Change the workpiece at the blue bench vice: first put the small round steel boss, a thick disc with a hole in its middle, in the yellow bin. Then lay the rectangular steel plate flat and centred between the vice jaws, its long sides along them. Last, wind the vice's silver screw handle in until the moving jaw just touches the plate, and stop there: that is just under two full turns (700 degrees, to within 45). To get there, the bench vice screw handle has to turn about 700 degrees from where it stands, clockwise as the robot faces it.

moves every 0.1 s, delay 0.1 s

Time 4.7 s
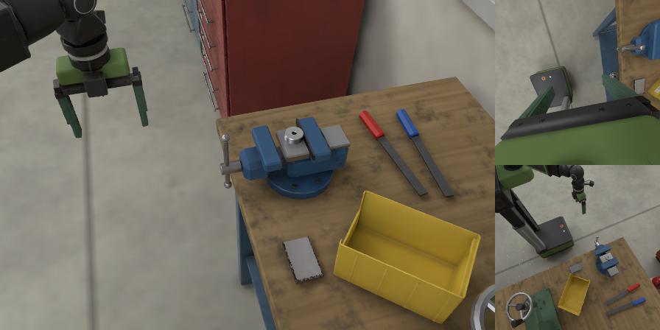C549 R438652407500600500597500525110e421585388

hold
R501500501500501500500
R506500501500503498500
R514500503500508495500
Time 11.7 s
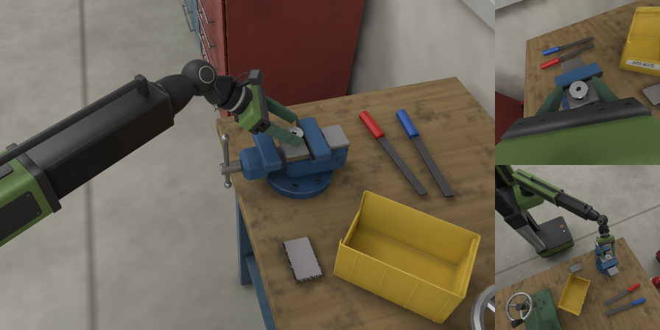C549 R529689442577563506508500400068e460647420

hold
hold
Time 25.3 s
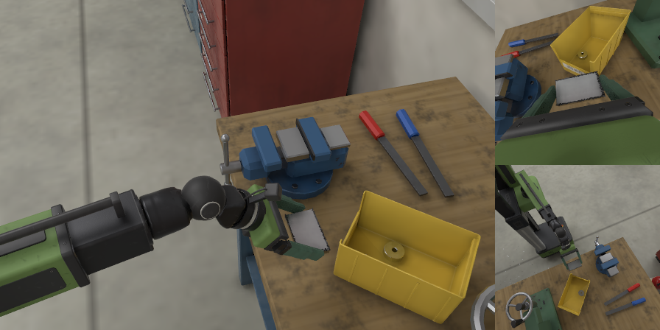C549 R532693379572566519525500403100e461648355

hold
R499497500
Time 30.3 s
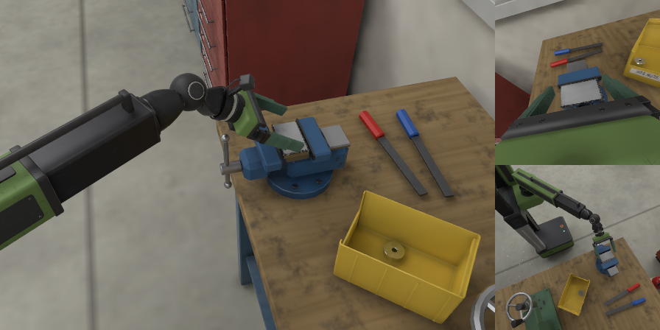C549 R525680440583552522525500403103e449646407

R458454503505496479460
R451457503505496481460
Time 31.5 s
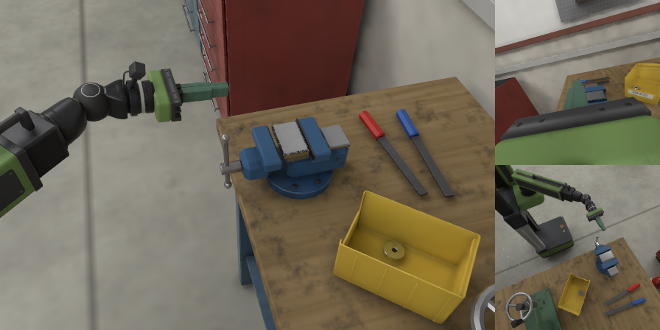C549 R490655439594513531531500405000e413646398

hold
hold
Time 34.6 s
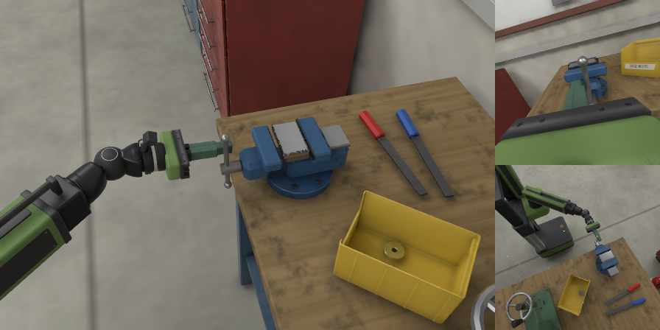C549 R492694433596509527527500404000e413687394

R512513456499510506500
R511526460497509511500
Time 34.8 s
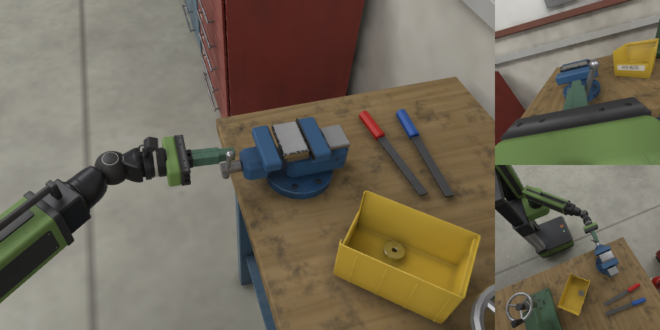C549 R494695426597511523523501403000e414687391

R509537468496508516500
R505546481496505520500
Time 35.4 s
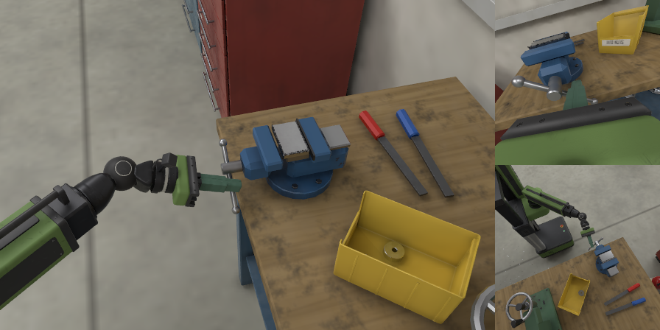C549 R496714421590539516518500402000e419687391

R487523543498489511500
R487507547500488503500
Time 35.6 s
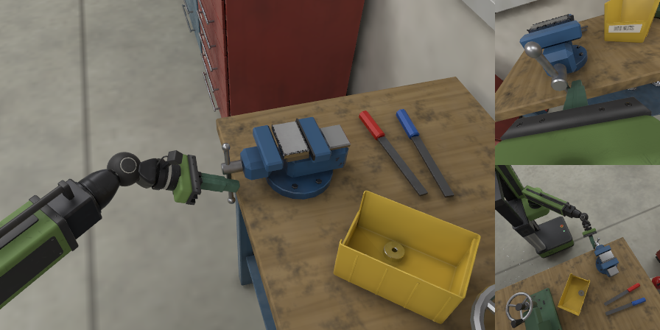C549 R494718427587546520522500403000e420687394

R488493548501488497500
R490478545503490490500
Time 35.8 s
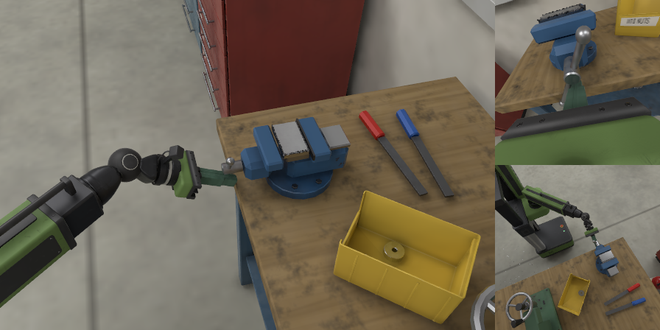C549 R492718434585546525528500404000e419687397

R493465537505492485500
R498455523506495481500
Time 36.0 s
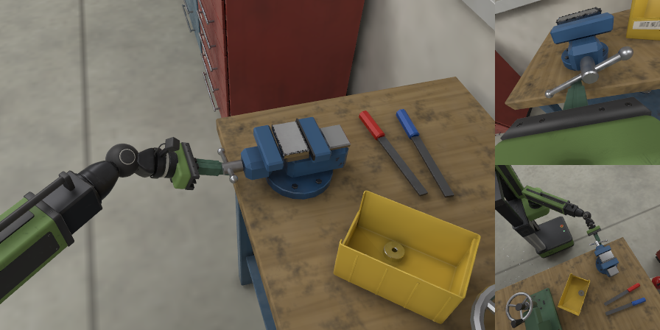C549 R490713439587539530532500405000e417687399

R501450510507498479500
R504450494506502479500
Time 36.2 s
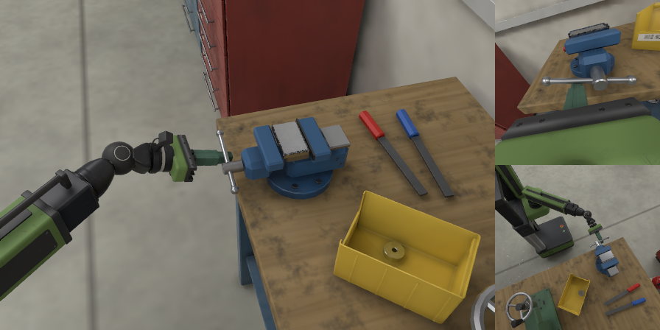C549 R490706442590528533534500406000e415687399

R507453481506505481500
R510463468504508485500
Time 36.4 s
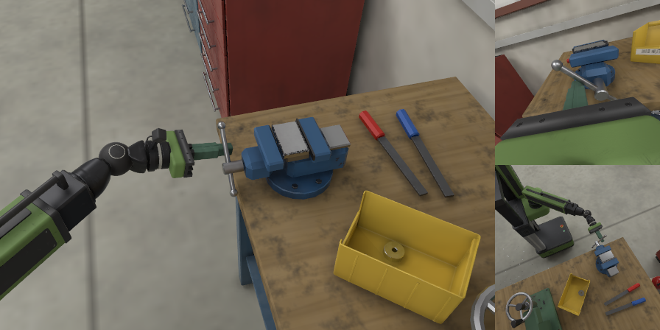C549 R491699440593517532533500405000e414687398

R512475460503509490500
R513490455501510496500
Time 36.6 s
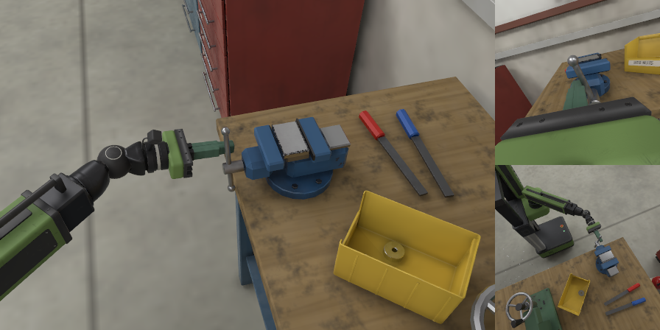C549 R493694434595511528528500404000e415687395

R512505455499510502500
R512520458498510509500
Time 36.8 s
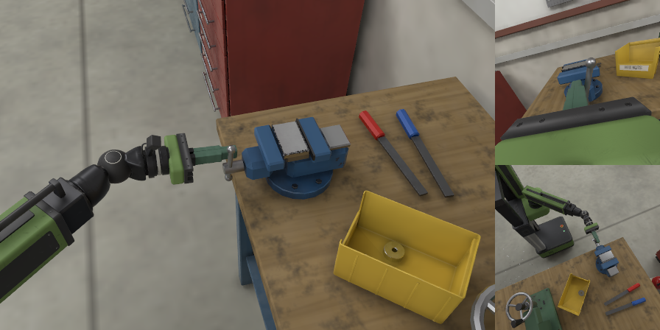C549 R495694428597510523523501403000e415687392

R510533465497508514500
R506544477497506519500
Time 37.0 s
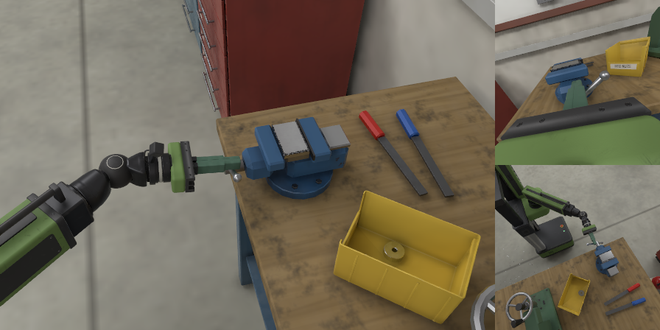C549 R497698422597516518519501402000e417687390

R502550489496503522500
R496551504496500523500
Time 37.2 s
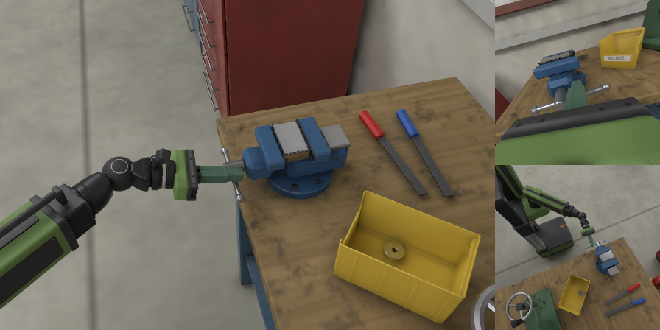C549 R498705419595527516516500401000e419687389

R492548518496496522500
R488539531497493518500
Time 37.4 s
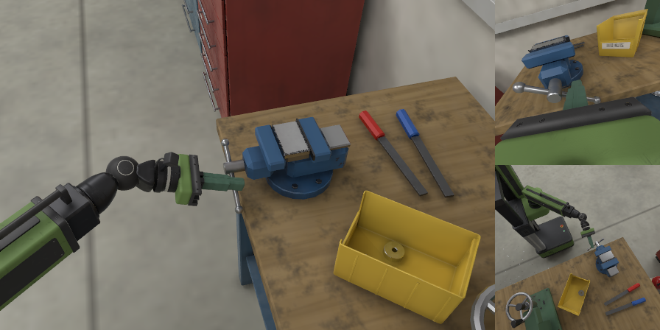C549 R497712421591538516517500401000e420687391

R486527541497490513500
R486512547499489506500
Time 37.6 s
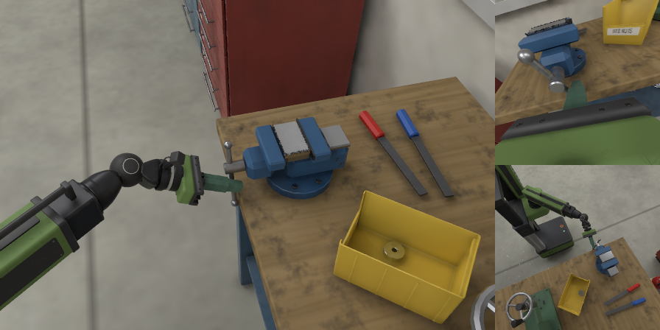C549 R496717426587545519521500402000e421687394

R487498548500488499500
R489483546502489492500
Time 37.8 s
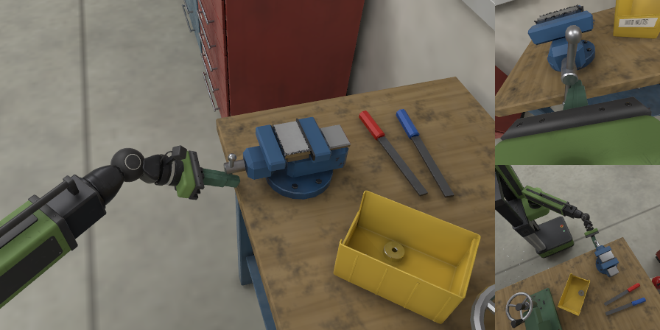C549 R494718432586546524527500404000e421687397

R492470541504490487500
R496460529506494483500
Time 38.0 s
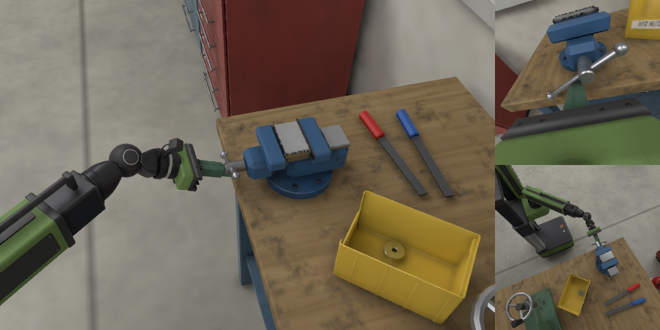C549 R492714439587541529532500405000e419687399

R499454517507497481500
R501456506506500482500
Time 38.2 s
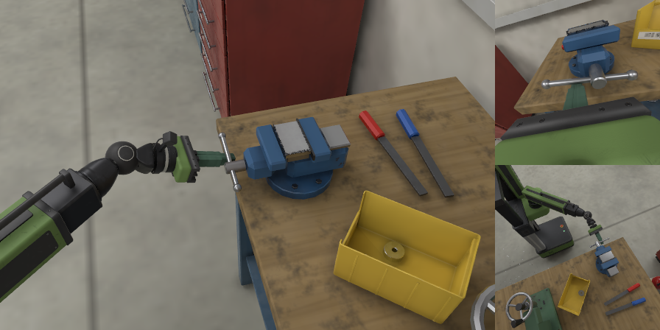C549 R492708442589531532534501406000e417687400

R502461498505501484500
R503470492504502488500
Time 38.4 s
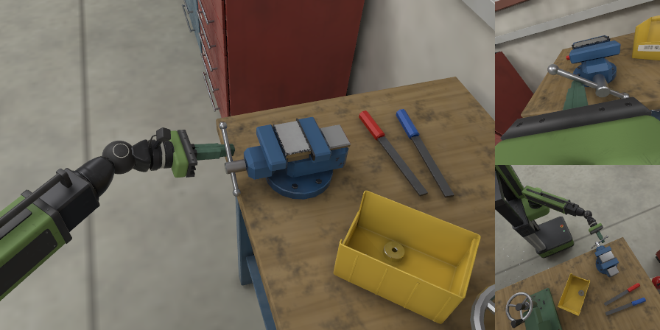C549 R492702442592522533534501406000e416687400

R503478491502502491500
R502486493
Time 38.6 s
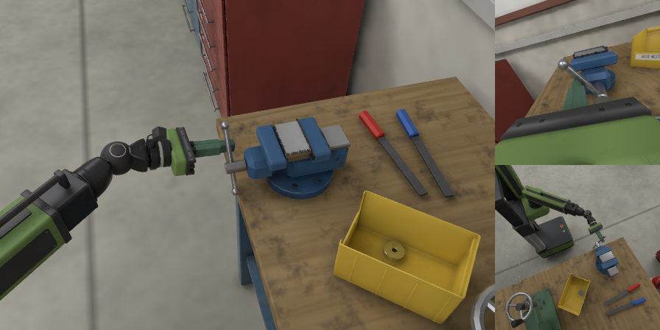C549 R493698441593516532533500405000e415687399

hold
hold
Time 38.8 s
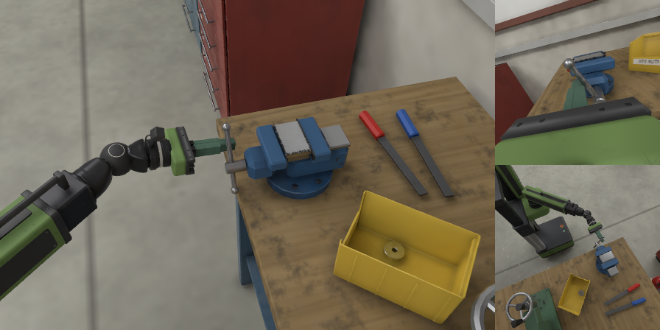C549 R493697440594514532532500405000e415687399

hold
hold
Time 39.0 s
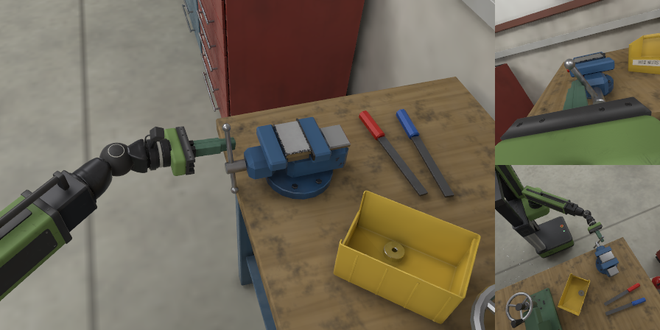C549 R493696440594514532532500405000e415687399

R500498499
R494499499
R482500500
R467502502500500501500
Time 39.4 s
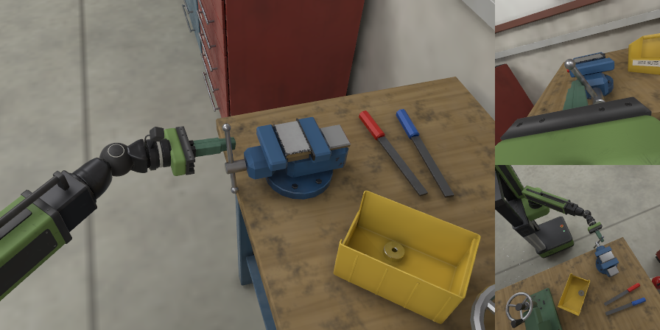C549 R492696440594514532532500405000e414687398

R455503506
R450503510500499502500
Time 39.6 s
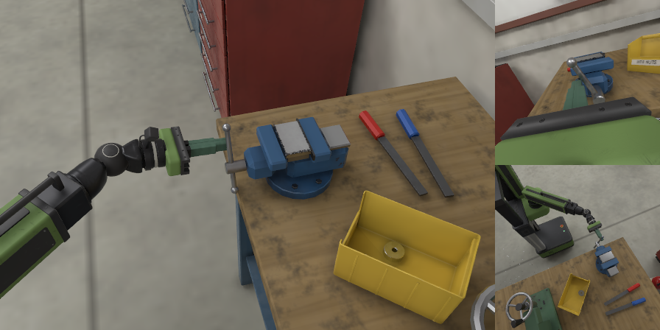C549 R487697440594514532532500405000e408687398

R451503511
R457502511500499501540
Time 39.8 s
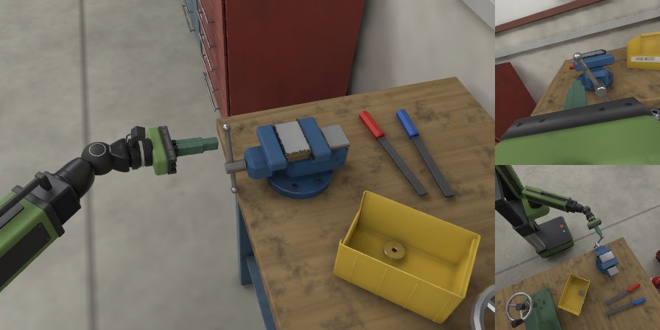C549 R479697442594515532532500405000e401687399

R464502510500500501540
R474501507500500501540
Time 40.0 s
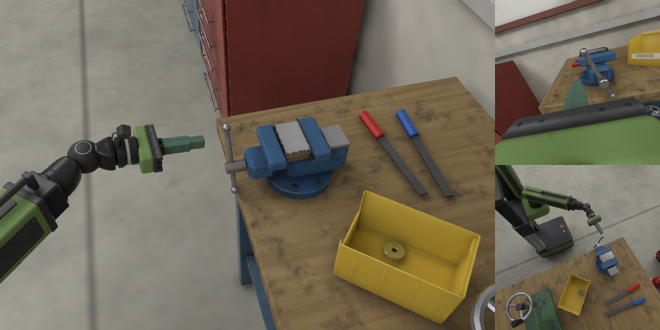C549 R471697443593515533533500406012e396687400

R485501504500500501540
R494500502499500500540
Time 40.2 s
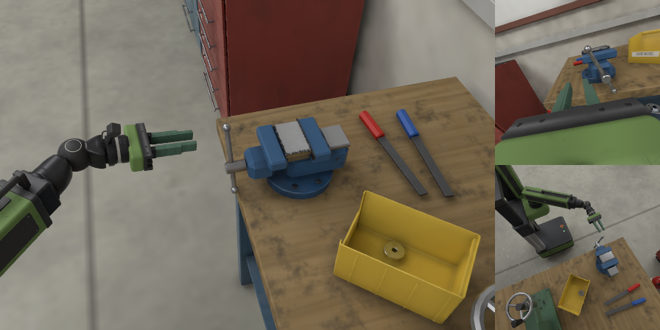C549 R467697444593515532533501405041e393687400

R498500501499500500540
R499500500500500500540
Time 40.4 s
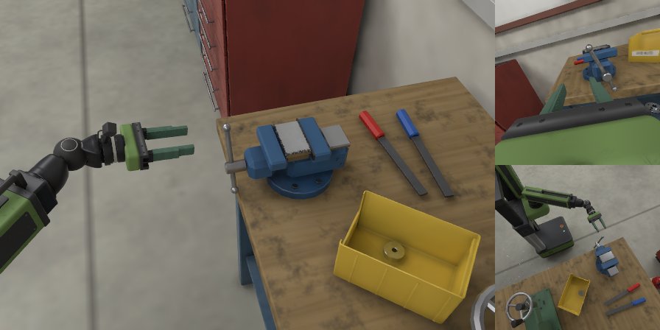C549 R466698444593515532533500405069e393687400

R500500500500500500533
R500500500
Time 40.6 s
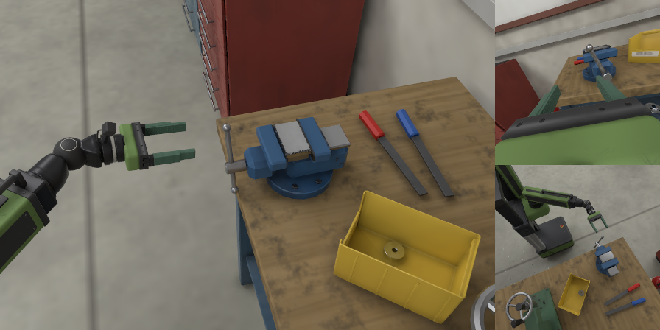C549 R466698444593515532533500405098e393687400

hold
hold
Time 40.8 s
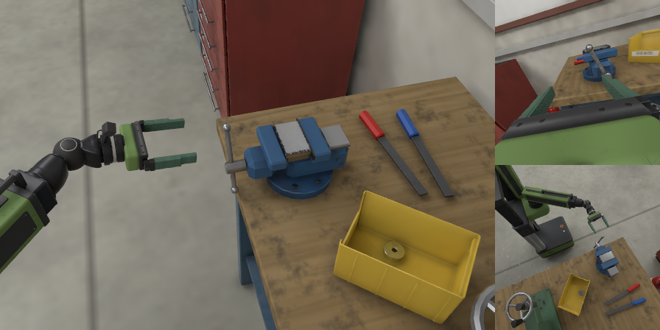C549 R466698444593516532533500405110e393687400

hold
hold
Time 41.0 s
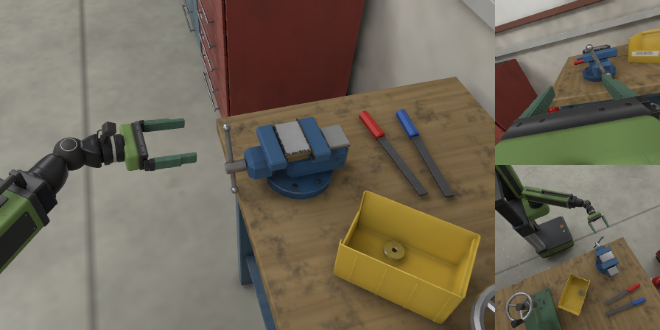C549 R466698444593516532533500405110e393687400

hold
hold
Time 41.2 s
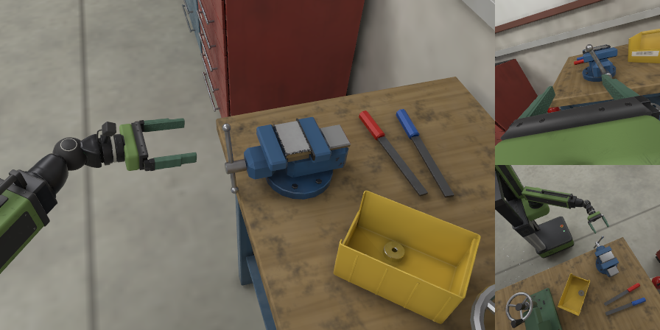C549 R466698444593516532533500405110e393687400

hold
hold
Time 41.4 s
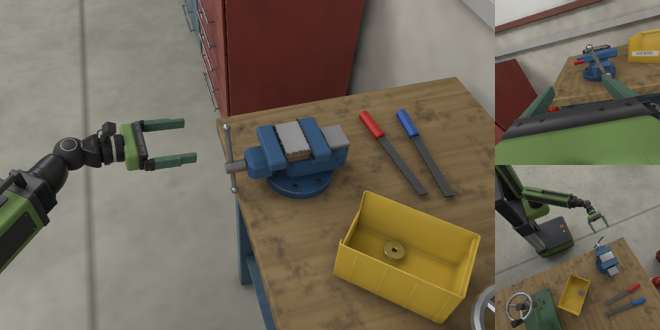C549 R466698445593516532533500405110e393687400

hold
